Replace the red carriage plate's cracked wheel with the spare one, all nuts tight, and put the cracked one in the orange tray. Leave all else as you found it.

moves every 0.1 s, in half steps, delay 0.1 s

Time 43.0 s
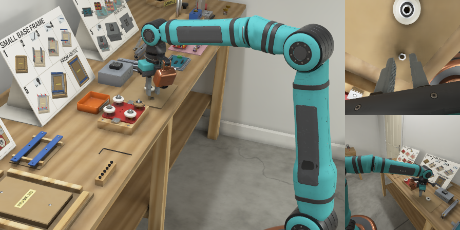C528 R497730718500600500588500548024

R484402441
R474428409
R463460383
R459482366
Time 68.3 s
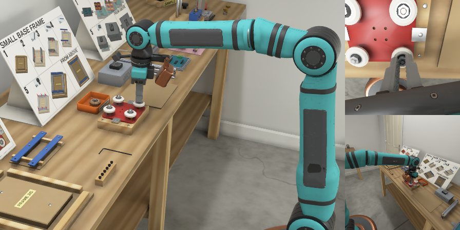C528 R486722684500600500505500600012

hold
R502498498500500500514
R502498498500500500510
hold
hold
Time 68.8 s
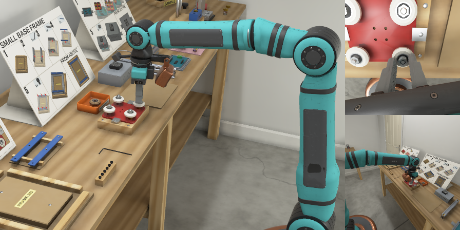C528 R486722684500600500505500600022

R500498500500492500500
R500498500500454500500
R502498500500408500500
R502498500500372500500
R502498500500352500500
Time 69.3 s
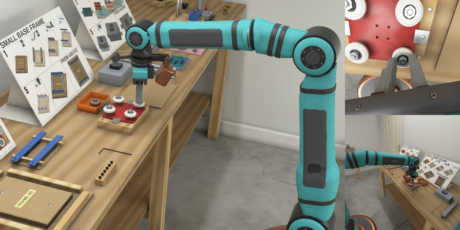C528 R486722684500600500487500599022

R503498499500346500500
R501498498500344500500
R501498498500344500500
R502496499500344500500
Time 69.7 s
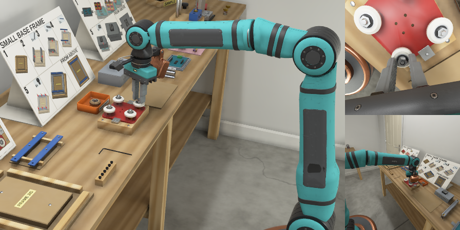C528 R486722684500600500420500560022

R502498499500344500500
R502496500500344500500
R502498500500342500500
R502498500500342500500
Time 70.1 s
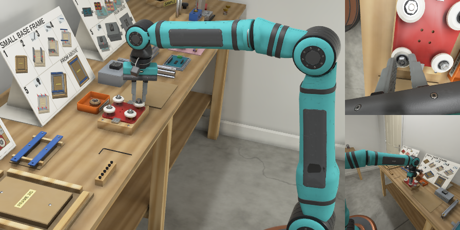C528 R486722684500600500402500481022

R503498499500342500500
R503498500499344502500
R501496499499344501500
R502498499498344501500
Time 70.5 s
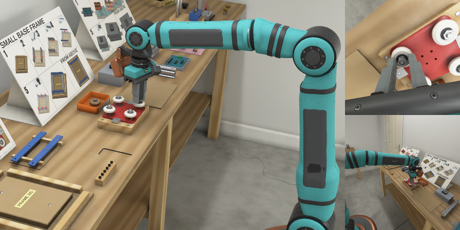C528 R486722684500600501449501414022

R502498499500344500500
R502498500500344500500
R502498500500344500500
R502498501500342500500
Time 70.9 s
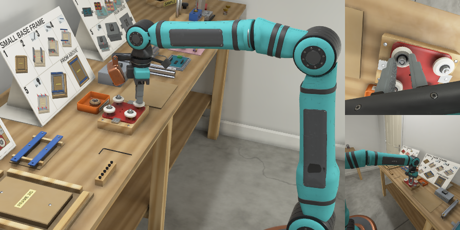C528 R486722684500600500529500404022

R503498499500342500500
R501498498500342500500
R502496499499344498500
R500496500499348498500
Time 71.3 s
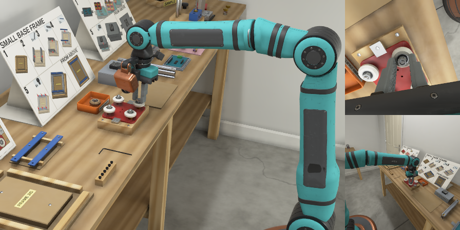C528 R486722684500600500591501458022

R502498500500366500500
R502498500500392500500
R502498498500430500500
hold
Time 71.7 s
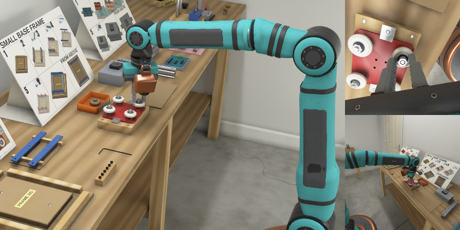C528 R486722684500600500595500530022

hold
hold
hold
R502496501500500500478
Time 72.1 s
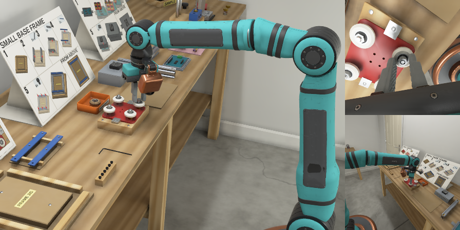C528 R486722684500600500589500545022

hold
R502498501
hold
R501498498500508500500
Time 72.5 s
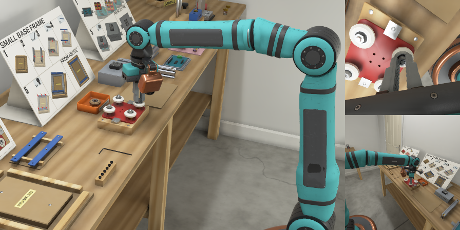C528 R486722684500600500589500545012

R501498498500546500500
R501498498500592500500
R501498498500628500500
R502498501500646500500
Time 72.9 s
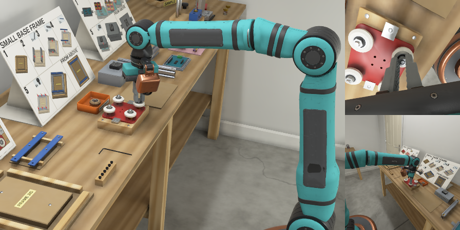C528 R486722684500600500596500528012

R502498500500652500500
R502498500500656500500
R502498499502656499500
R502498499502656499500
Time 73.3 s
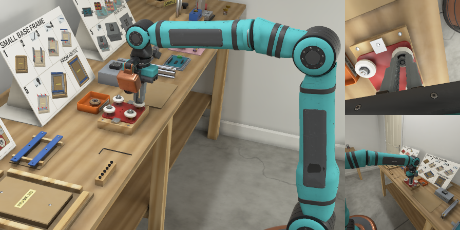C528 R486722684500600500588500452012

R502498499501656502500
R501498498502658501500
R503498499502658501500
R502498499502658500500
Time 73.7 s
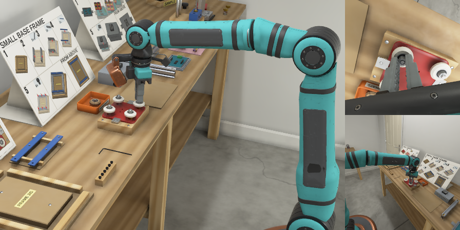C528 R486722684500600500523500403012

R502498500500656500500
R502498500500656500500
R502496499500656500500
R502496499502656499500
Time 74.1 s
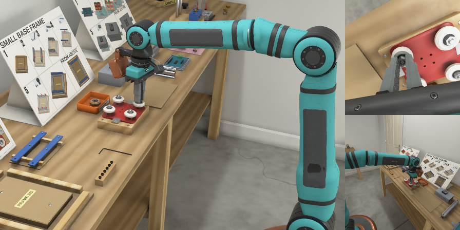C528 R486722684500600500452500412012

R501496499501656499500
R501496498500658500500
R501496498500658500500
R502496498500658500500
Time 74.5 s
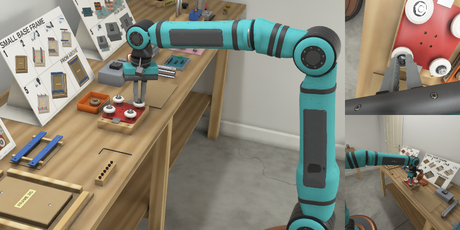C528 R486722684500600500403500477012

R502496498500656500500
R501496498500656500500
R502496499500656500500
R502496499500654500500
